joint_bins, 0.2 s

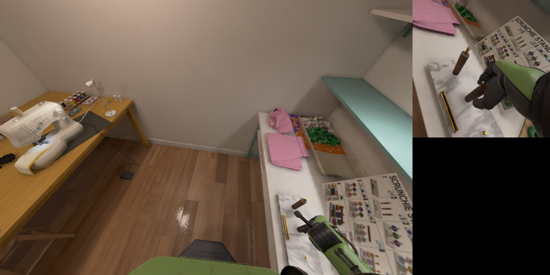R joints -36 47 114 -68 92, 280 -437 867, 0 1 -100, 51 -86 0, 39, tips 15 19 125, 24 73 125, 6 74 125, -10 40 66. Torso joints 833. Base. Head 5 48. Camera 128 6 1586, 67 6 -74, 9 -100 0

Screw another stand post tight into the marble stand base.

116 140 127 155 120 105 128 128 128 128 128 128 128 128 128 128 128 128 128 128 128 128 128 128
